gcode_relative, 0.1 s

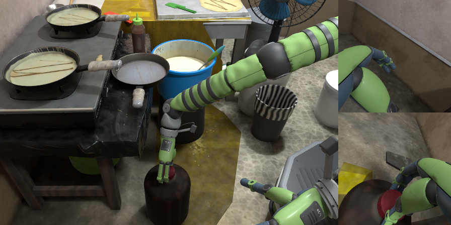R 734 -129 286, 0 0 -100, 32 95 0, 59, tips 15 4 146, 23 77 144, 6 79 144. L 612 245 685, 70 -42 -57, -55 -83 -5, 118, tips 15 27 141, 23 -110 144, 6 -110 144. Camera 732 507 1164, 0 -74 -67, -100 1 0

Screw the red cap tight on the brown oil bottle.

T1 G91 G1 X-1.1 Y0.3 Z-1.4 A0.0 B-0.1 C-4.2 S44.4
